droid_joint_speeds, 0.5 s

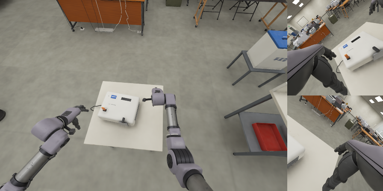R joints 27 -12 62 164 53 -172, 623 -37 184, 0 -1 -100, 100 0 0, 96, tips 15 -12 123, 26 105 124, 5 106 125, -16 106 122, -40 102 103. L joints -25 49 128 26 -59 30, 386 390 299, 0 0 -100, -100 5 0, 95, tips 15 9 124, 25 -101 126, 5 -102 125, -16 -102 122, -39 -99 105. Torso joints 681. Camera 224 6 975, 46 4 -89, 9 -100 0

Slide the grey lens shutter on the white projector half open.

[0.00, 0.00, 0.00, 0.00, 0.00, 0.00, 0.00, 0.000, 0.000, 0.000, 0.000, 0.000, 0.000, 0.000, 0.000, 0.000, 0.000, 0.000, 0.000, 0.000, 0.000, 0.000, 0.32, -0.42, -0.12, 0.41, -0.24, -1.11, 0.42, 0.000, -0.035, 0.001, -0.003, 0.035, 0.001, 0.000, 0.036, 0.000, 0.003, 0.035, 0.000, 0.006, 0.023, 0.006, 0.000]
